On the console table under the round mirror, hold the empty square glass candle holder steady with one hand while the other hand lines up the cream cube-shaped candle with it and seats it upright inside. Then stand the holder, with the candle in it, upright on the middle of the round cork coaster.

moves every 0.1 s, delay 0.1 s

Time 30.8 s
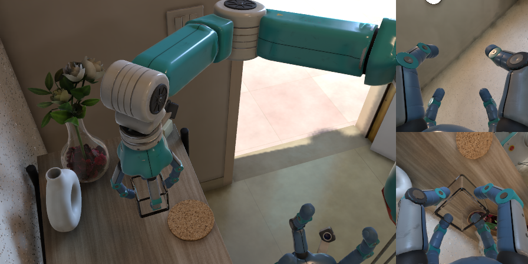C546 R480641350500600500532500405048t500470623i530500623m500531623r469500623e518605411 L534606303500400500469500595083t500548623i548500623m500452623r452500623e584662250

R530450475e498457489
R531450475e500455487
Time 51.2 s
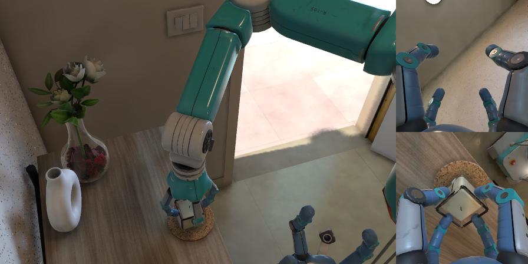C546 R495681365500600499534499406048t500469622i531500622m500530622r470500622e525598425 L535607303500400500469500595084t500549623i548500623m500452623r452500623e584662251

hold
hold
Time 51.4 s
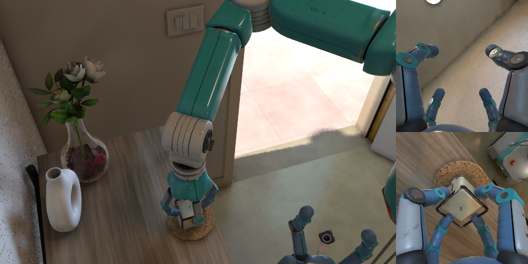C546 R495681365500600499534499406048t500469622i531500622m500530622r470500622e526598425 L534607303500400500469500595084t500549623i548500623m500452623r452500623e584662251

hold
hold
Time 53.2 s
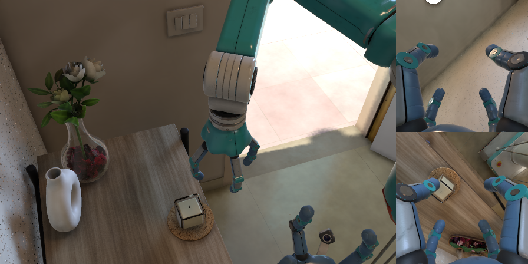C546 R512651368500600499534499406079t500454622i546500623m500546623r454500623e537583435 L534607303500400500469500595084t500549623i548500623m500452623r452500623e584662251

hold
hold
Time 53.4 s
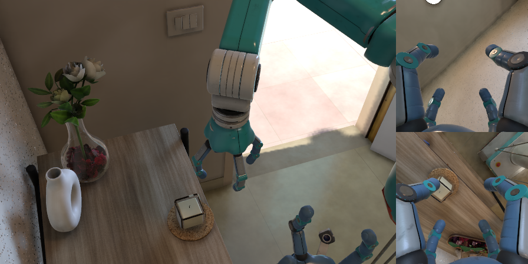C546 R512651368500600499534499406079t500454622i546500623m500546623r454500623e537583435 L534607303500400500469500595084t500549623i548500623m500452623r452500623e584662251

hold
hold
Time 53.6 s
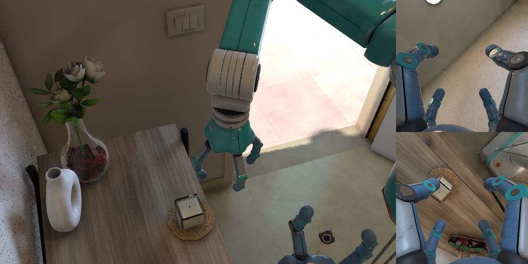C546 R512651368500600499534499406079t500454622i546500623m500546623r454500623e537583435 L534607303500400500469500595084t500549623i548500623m500452623r452500623e584662251

hold
hold
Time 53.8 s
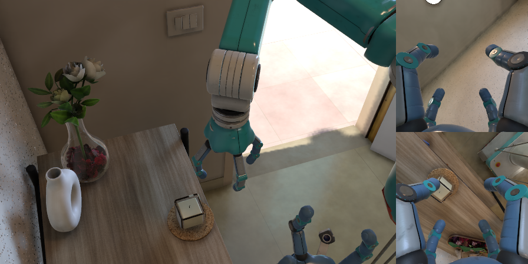C546 R512651368500600499534499406079t500454622i546500623m500546623r454500623e537583435 L534607303500400500469500595084t500549623i548500623m500452623r452500623e584662251

hold
hold
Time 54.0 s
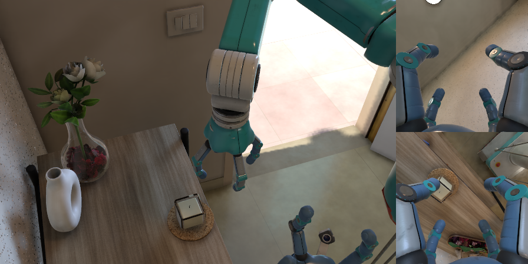C546 R512651368500600499534499406079t500454622i546500623m500546623r454500623e537583435 L534607303500400500469500595084t500549623i548500623m500452623r452500623e584662251

done
